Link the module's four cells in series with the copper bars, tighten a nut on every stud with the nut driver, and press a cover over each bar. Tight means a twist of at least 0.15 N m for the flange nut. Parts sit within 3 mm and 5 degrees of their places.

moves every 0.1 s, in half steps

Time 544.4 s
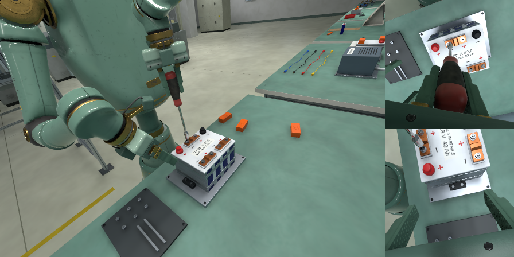C534 R468579338535586538574499433094e387555349 L479550370505600494593498538030e531469413

Re500500500 L496500499494400505500
L496498499494402505500
L500502500495402507500
L501500498495402507500
L500504503495402507500
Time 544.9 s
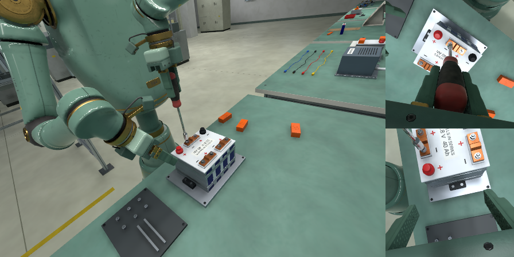C534 R468579338535586538574499433094e387555349 L479550369505600493528505596030e533476413

L498504503495404504500
L502504501497418505500e503520502
L502502501497436505500
L500500503498464503500
L497500500500486500500
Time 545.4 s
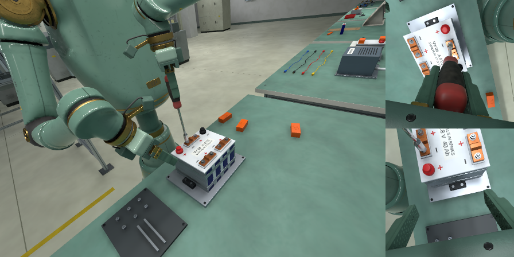C534 R468579338535586538574499433094e387555349 L479551370505600494473508596030e534481414

hold
hold
hold
hold
L502500501
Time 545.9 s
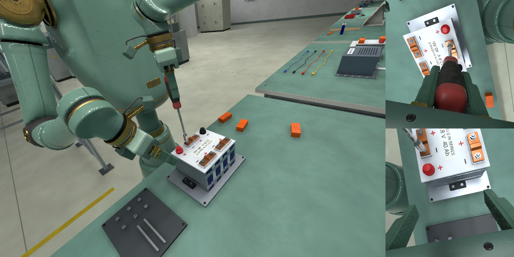C534 R468579338535586538574499433094e387555349 L479551370506600494472507596030e533481414

hold
L500502500
L500502500
L500502500
L501502498
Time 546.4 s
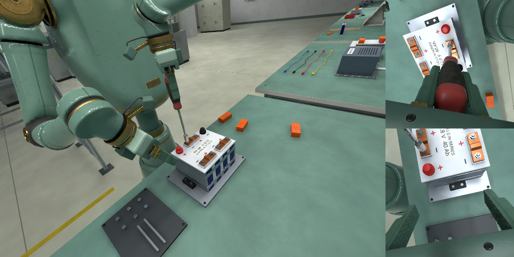C534 R468579338535586538574499433094e387555349 L479552369506600494472507596030e534482414

L501500498500502500500
L504500498500510500500
L504500498500520500500
L501502498500532497500
L500502497501544496500
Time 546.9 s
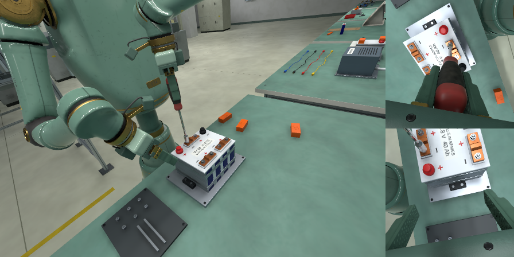C534 R468579338535586538574499433094e387555349 L480552369505600494490506599030e534481414

L501500498501554496500
L501500498501562496500
L498500499502580494500
L497500498503596492500
L497502500503604492500
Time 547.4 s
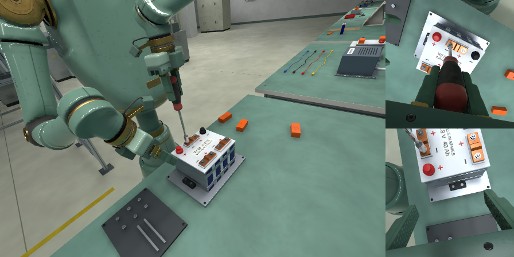C534 R468579338535586538574499433094e387555349 L479552369505600494557502582030e532476413

L498502499505606493500
L497502500505606493500
L497500500505606493500
L497500500505606493500
L496502499506606492500
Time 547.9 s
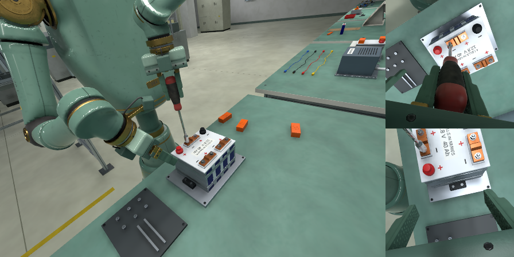C534 R468579338535586538574499433094e387555349 L478552369504600494600496501030e529469411

L494500501506606492500
L498500503505608493500
L498502503505606493500
L498502503505606493500
L499500504505606493500
